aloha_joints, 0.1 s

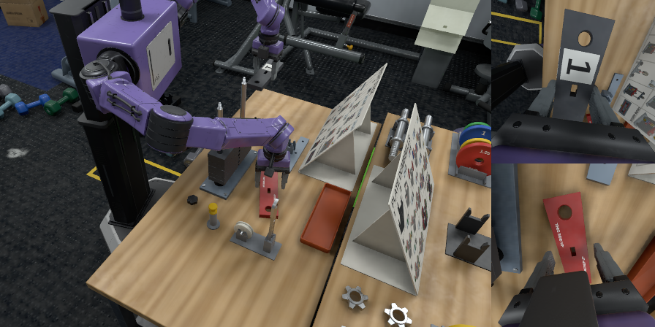R joints 98 38 62 91 -61 -79 -27, 535 -188 786, 0 0 -100, 99 17 0, 72. L joints 145 36 40 116 -31 -79 -30, 440 169 964, 0 0 -100, 97 -25 0, 58. Torso joints 688. Base. Camera 589 -991 1631, -12 71 -69, 98 21 5
[2.532, 0.630, 0.700, 2.017, -0.545, -1.373, -0.519, 0.62, 1.711, 0.669, 1.078, 1.587, -1.066, -1.379, -0.480, 0.77, 0.688, 0.000, 0.000, 0.000]

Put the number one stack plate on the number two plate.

[2.584, 0.529, 0.785, 1.928, -0.375, -1.472, -0.482, 0.51, 1.712, 0.672, 1.078, 1.593, -1.070, -1.377, -0.478, 0.77, 0.688, 0.000, 0.000, 0.000]
